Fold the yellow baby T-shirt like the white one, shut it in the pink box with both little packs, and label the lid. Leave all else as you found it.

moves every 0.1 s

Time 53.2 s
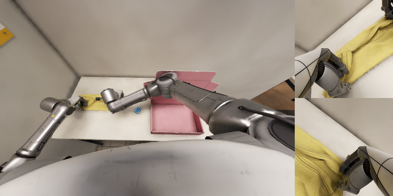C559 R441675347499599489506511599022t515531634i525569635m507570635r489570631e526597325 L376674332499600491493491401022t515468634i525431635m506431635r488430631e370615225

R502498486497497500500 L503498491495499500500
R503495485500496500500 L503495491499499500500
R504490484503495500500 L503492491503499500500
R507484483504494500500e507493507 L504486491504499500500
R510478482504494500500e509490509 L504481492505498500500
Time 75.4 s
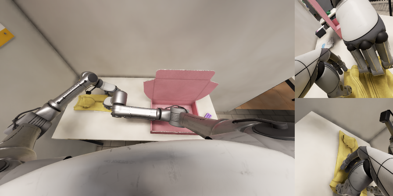C559 R434669327500600500407499537039t514523634i525578635m507579635r489579631e542630297 L433668354500600500400500498039t514477634i525422635m506421635r489421631e376605276

R496510500500493500500 L508511498
R496512500500493501500 L506514498
R497513501500494501500 L505514497
R499509501500496500500 L504509498
hold
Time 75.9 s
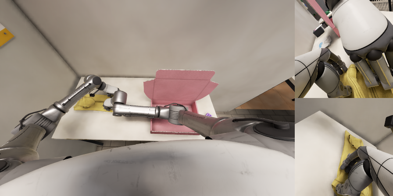C559 R432675327500600500404500527039t514523634i525578635m507579635r489579631e541628299 L435675353500600500400500498039t514477634i525422635m506421635r489421631e379609276

hold
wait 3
R501501499 L501500499
R501502499 L501502499
R501502499 L501503499
R501502499 L501503499
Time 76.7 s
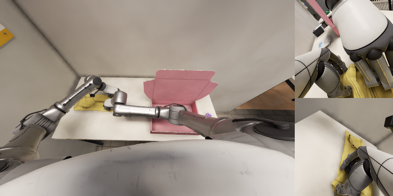C559 R432675327500600500404499528039t514523634i525578635m507579635r489579631e541628299 L435676353500600500400500498039t514477634i525422635m506421635r489421631e379609276

R501502499 L501503499
R501503499 L501503499
R501503499 L501503499
R501502499 L501503499
R501501499
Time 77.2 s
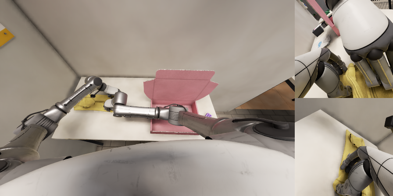C559 R432677327500600500404499528039t514523634i525578635m507579635r489579631e541628299 L435677353500600500400500498039t514477634i525422635m506422635r489421631e380610277

R501502500
L500503499
hold
R501502499 Li499499501
Rm500501501
R501503500 L501503499
Lt500500499
Rm500502502 Lm500499501
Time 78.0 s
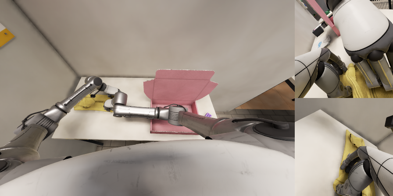C559 R431678328499600501404499528039t514522634i525578635m507578634r489579631e540628299 L435677354501600500400501498039t514477634i524422636m506422635r489421631e379610277

Li500498500
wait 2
Rt501503500i500498500m500499501r500498500 Lt500498500i500502500m500502500r500502500
Rt501510498i500496499m500499500r500494500 Lt500496500i500503500r500505500
Rt502519495i499491498m500496499 Lt501484497i499509498m500505498r500506500
Rt502523494i499488498m500494499 Lt502473493i499515496m500508498r500505500
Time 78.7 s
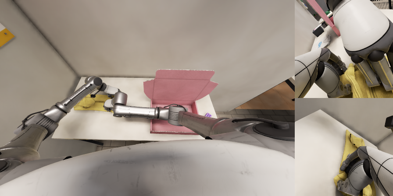C559 R431678328499600501404499527021t516536631i524572634m507575634r489574631e540628299 L435677354501600500400501498027t516469632i524427634m506426634r489426631e380610277

Rt502523493i499488498m500492499r500498500 L500503499t502472492i499517496m500509498r500504500
R502503499t501517494i499490497m500492499r500497500 Lt501481493i499513497m500508499r500504500
Rt499508498i500494499r500495500 L501502499t499491497m500506499r500505500
Rt498500501i500496500m500497501r500495500 Lt498498500i500505499m500503500r500505500
Rt498496502i500498500r500496501 L500503499t498502502i500502501m500502501r500505500
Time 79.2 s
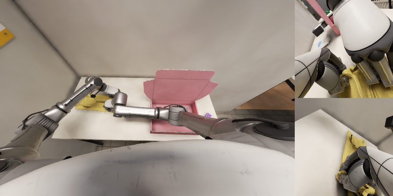C559 R431678328499600501404499527002t518547629i524565634m507567633r489568631e540628298 L435678354501600500400501498004t518455630i524436633m506433633r489433631e380610277

R502503499t498494503i500499501r500496500 L500503499t498505502i500501501m500501501r500504500
Rt498495502i501500500m500500501r500498500 Lt498505502r500503500
Rt498493503i501502501m500502502r500501500 Lt498505502i500500501m500501501r500502500
R503504500t498492503m500501503r500501500 Lt499497500i500503500m500502500
Rt499498501m500503502r500498500 Lt500488496i499507498m500504499r500501500
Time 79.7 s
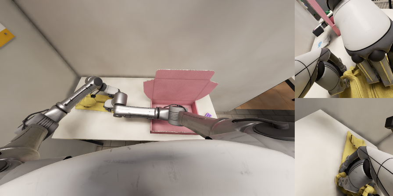C559 R431678328499600501404498527011t517538633i525565634m506566634r489566631e540628299 L435677354501600500400501498007t517459632i524438634m506435634r489437631e380610277

Rt500509497i499496499m500500501r500497500 L499503499t501486495i499508497m500505498r500502500
Rt501516495i499492498m500498500r500497500 Lt500490497i500506498m500504499
R502504500t502522491i498488496m500495499 Lt501483494i499510497m500506499
Rt502520491i499488496m500495499 Lt501480491i499512496m500507498r500501500
R503503499t502521490i499487495m500495499r500498500 Lt502479490i498514495m499508497r500502500
Rt502521490 Lt502479490m499508497
Rt502521490i498486495m500495499 Lt502479490i498514495r500502500
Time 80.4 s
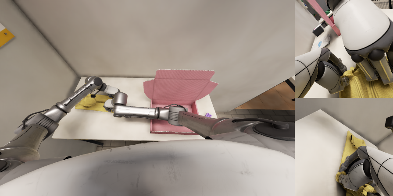C559 R431678328499600501404499527001t518546631i525562634m507564633r489563631e540628299 L435677354501600500400501498002t518456632i524438634m506438634r489441631e380610277

Rt502521490m499494498r500498500 Lt502478490m500508497
Rt502521490 Lt502478490i498515494r500501500
R502504499t502522490 Lt502477490m500509497r500501500
Rt502522490 Lt502477490
Rt502522490 Lt502477490r500501500
Rt502522490 Lt502477489i498516494
R502501500t502522489i497485494m500494498r500499500 L500501499t502477489
R502496500t502522489 L500496500t502477489r500501500
R502491500t502522489 L500491501t502476489m500509496
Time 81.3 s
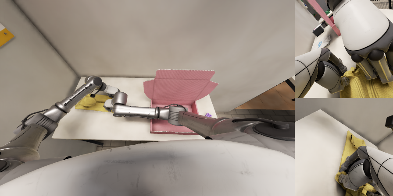C559 R432677328499600500404499527001t518546632i524563634m506564633r489561631e541628298 L435676354500600500400500498002t518456632i524439635m506438635r489443631e380609277

R502487499t502522489 L500487501t502476489
R502485498t502522489m500494498 L501485501t502476489m499509496
R502485498t502522489 L501484501t502476489
R502486499499500499500t502522489r500499500 L501485501t502476489
R501486500t502522489 L501486502500500501500t502476489
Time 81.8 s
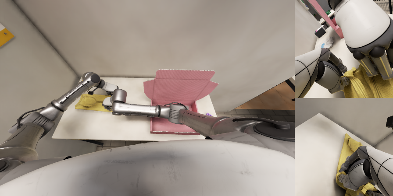C559 R432671327500600500404500528001t518546632i524562634m506564634r489561632e541627300 L435670354500600500400500498002t518456632i524439635m506439635r489443631e378607277

R501486500t502523489 L501486502t502476489
R501486499t502523489 L500486502t502476489
R502489499t502523489m500493498 L500489500t502476489
Rt502523489 L501494500t502476489
R501498499t502523489 Lt502476489
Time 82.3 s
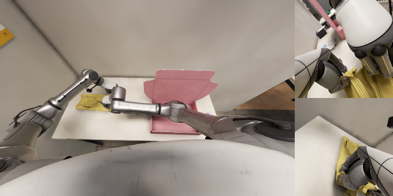C559 R432665327500600499404500528001t518546632i524563634m506563634r489560632e541626302 L435665355499600500400499498002t518456632i525439635m506439635r489443631e376605278

Rt502523489i499484494r500499500 Lt502476489
Rt502523489 L501499499t502476489
Rt502523489 Lt502476489
Rt502524489m500492497r500498500 Lt502476489
Rt502524489 Lt502476489
R503496499t502524489 L503495500t502476489
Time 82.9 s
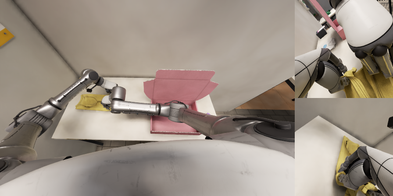C559 R432665327500600499404500527000t518546632i526562635m507564635r489559632e541626302 L435664355499600500400499498002t518456632i525439635m506439635r489443631e376605278

R506490499t502524489i497484494 L506489502t502476489
R508486500t502524488 L507485503t502476489
R509485500t502524488m499491496 L508484502t502476489
R508485499t502525488i496484493r500498499 L507484502t502476489
R507485499t502525488 L507484502t502476489
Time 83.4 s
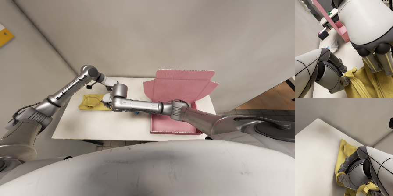C559 R436658327500600500404500527000t518546632i526561635m506564635r489558632e544625304 L438657357499600500400499498002t518456632i525439635m506439635r489443631e376603281

R506484499t502525488 L506483502t502476489
R506484500t502525488 L506483502t502476489
R505484500t502525488 L505483501500501499500t502476489
R505485500t502525488 L505484501t502476489
R504484499t502525488 L504483501t502476489
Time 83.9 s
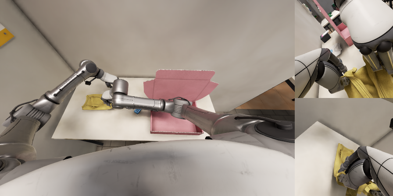C559 R438651328500600500404500528000t518546632i526561635m506564635r489558631e545623306 L440649358500600500400500499002t518456632i525439635m506439635r489443631e376600283

R504484499t502525488 L504483501t502476489
R503484499t502525488 L504483501t502476489
R503484500t502525488 L504483501t502476489
R503484500t502525488 L503482501t502476489
R503484499t502525488e500491512 L503482500t502476489
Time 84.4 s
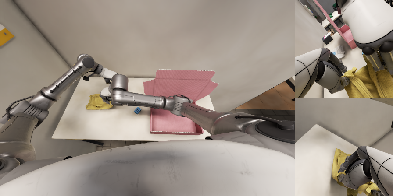C559 R439643328500600500404500528000t518546632i526561635m506564635r489558631e545621309 L441640359500600500400500499002t518456632i525439635m506439635r489443631e375597285

R502484499t503525488e503485518 L503483500t502476489
R502483500t503525488e503484519 L503483500t502476489
R502487500t503525488e501489511 L502486500t502476489
Rt503525488e499496504 Lt502476489
Rt503525488 Lt502476489
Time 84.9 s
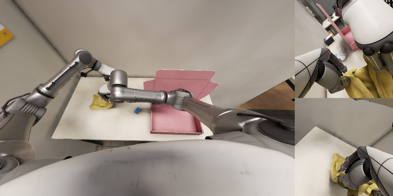C559 R439637328500600500404500528000t518546632i526561635m506564635r489558631e546616315 L442634359500600500400500499002t518456632i525439635m506439635r489443631e374594287

R501499498t503525488 Lt502476489
Rt503525488 Lt502476489
Rt503525488 Lt502476489
Rt503525488 Lt502476489
R499500500t503525488 L499500500t502476489
R493503502t503525488 L492502502t502476489
R487505503t503525488 L485505503t502476489
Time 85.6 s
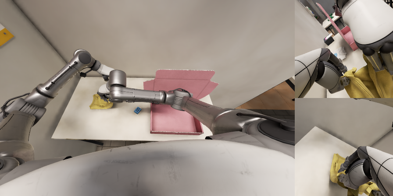C559 R437638329500600499404501527000t518546633i526561635m506564635r489558631e545616315 L439635360500600500400500499002t518456632i525439635m506439635r489443631e374594287

R485506503t503525488 L483506504t502476489
R485506502t503525488 L483506504t502476489
R486507502501499501500t503525488m500490496 L484507503t502476489
R486507502t503525488 L485507503500499501500t502476489
R487508503t503525488 L485508503t502476489
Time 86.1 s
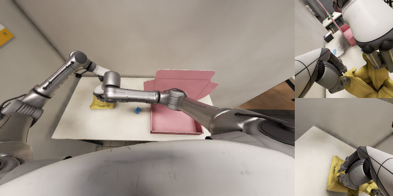C559 R430641331500600500404500526000t518546633i526561635m506564635r489558631e538615315 L431639362500600500400500498002t518456632i525439635m506439635r489443631e372593285

R487508502t503525488 L485508502t502476489
R487508502t503525488 L486509502t502476489
R488509501t503525488 L486509501501500499500t502476489
R488509500501499501500t503525488 L486510501t502476489
R489510500501499502500t503525488 L486511501500500499500t502476489
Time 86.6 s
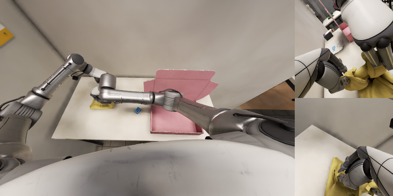C559 R422647332500600501403500526000t518546633i526561635m506564635r489558631e533614313 L422645363501600500400501498002t518456632i525439635m506439635r489443631e372594283

R489511501t503525488 L487511502500500499500t502476489
R489512501500500502500t503525488e491498498 L487512501500500499500t502476489
R489512500t503525488e493493504 L487512501500500499500t502476489
R489511500t503525488e494489509 L488512500500500499500t502476489
R489511500501499502500t503525488e493487510 L488512500501500499500t502476489
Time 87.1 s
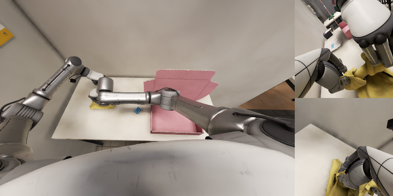C559 R416653333498600501403498525000t518546633i526561635m506564635r489558631e529611314 L415652364504600500400504498002t518456632i525439635m506439635r489443631e372595282

R489511500t503525488e493487509 L487512501501500499500t502476489
R489511500t503525488e491486508 L487512501500500499500t502476489
R489511500500500502500t503525488e490487507 L487512500500500499500t502476489
R489510500500499502500t503525488e489487506 L487511500t502476489
R489511500500499502500t503525488e488487505 L486512500500500499500t502476489
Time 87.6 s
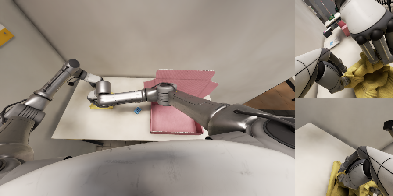C559 R409660334496600501403496523000t518546633i526561635m506564635r489558631e524605318 L408659365506600500400506498002t518456632i525439635m506439635r489443631e373597282

R489511500t503525488e487487504 L487511501t502476489
R489510500500500502500t503525488e486487503 L487511501501500499500t502476489
R488510499t503525488e485488501 L487511500t502476489
R490508499501499502500t503525488e486490500 L489510499t502476489
R496504499t503525488e492494500 L495504499500500500500t502476489i498517493
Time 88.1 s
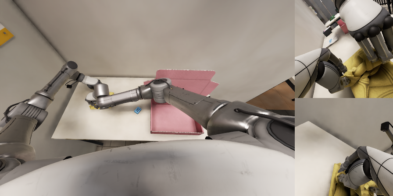C559 R403666334494600502403493522000t518546633i526562635m506564635r489558631e518599319 L401665365508600501400508498001t518456632i525439635m506439635r489443631e375598283

R500500499500500501500t503525488 L499500499t502476489
R502499499t503525488 L501498499t502476489m500509496r500501500
Rt503525488 Lt502476489m500510496
Rt503525488 Lt502475489
Rt503525488 L501499499t502475489
R500502499t503525488 L501502499500500502500t502475489
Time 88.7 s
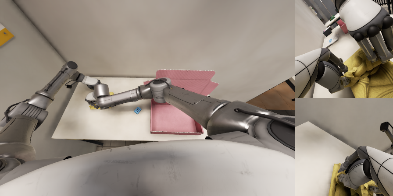C559 R403666334493600502403493523000t518546633i526562635m506564635r489558631e517599319 L401665365508600500400508498001t518456632i527440635m506438635r489444631e375598284

R499506499501500502500t503525488e496500498 L500505498500500504500t503475488r500501500
R499507498501500503500t503525488e496500498 L500506498500500506500t503475488m500511495
R499505499501500503500t503525488e497499499 L499505497499500506500t503475488
R499503499501500503500t502519492i497487495m500492497r500501500e497499499 L499502498500501505500t502480491i495513495m500508496r500498500
R498501499501500503500t500506498i498493498m500495499r500503500e497499500 L499500498500500504500t500492497i497506498m499504498r500495500
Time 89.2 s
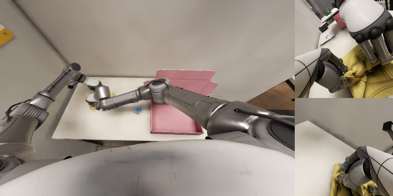C559 R401669334489599503403489523000t518546633i525562635m507564635r489558631e517599319 L400668365500600500400500498001t518456632i526440635m507438635r489445631e375598284

R498500499501500503500t498492501i499503500m500501500r500508500e498499500 L499499498500500504500t499506501i498496500m499497499r500490500
R499500498500500503500t499493502i499500500m500498500r500503500e498500499 L498500498500500503500t499505502i500498500m499499500r500494500
R499500499500500503500t498489501i500504500m500502499r500505500e499500498 L498499498500500503500t498509502i500495500m500496500r500493500
R498500499501500504500t498490501i500507501m500506500r500506500e498500498 L498499498500500503500t498510501i500492500m500493500r500493500
R496499499501500504500t498490500i501510500m500509500r500509500e496500498 L495500497500500504500t498510500i500490500m500490500r500490500
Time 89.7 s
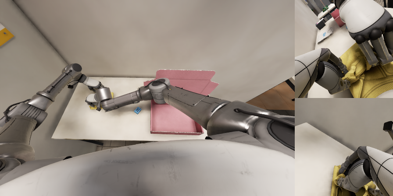C559 R400669334485599504404484523011t516537634i524564635m507564635r489565631e517599319 L398669364495600499400495498013t516464635i525435635m506435635r489435631e374597283

R495499499501500504500t499493500m500508500r500508500e495500497 L490500497500500504500
R492499499501500504500e492501495 L485500497500500504500t500503500
R490499499501500504500e489501493 L481500497500500504500
R488499498501500504500e487501491 L478500496500500504500
R488499499501500504500e487501490 L477500496500500504500i500501500
